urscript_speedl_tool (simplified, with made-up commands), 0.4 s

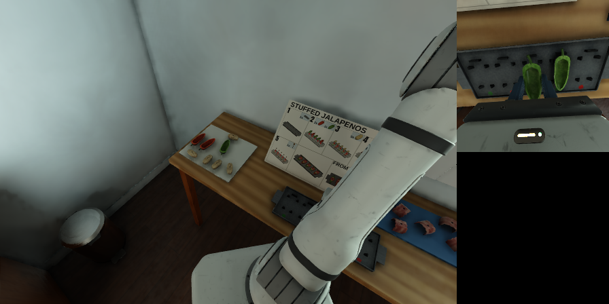R 361 689 302, 0 100 0, 82 0 -57, 34. Base. Head -9 48. Camera 1568, 0 75 66, 100 0 0

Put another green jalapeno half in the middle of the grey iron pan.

speedl(in_tool([0.002, 0.003, 0.051, 0.00, 0.00, 0.00]), a=5)
rq_move(186)
set_base([0.000, 0.000, 0.000])
set_head([0.00, 0.00])
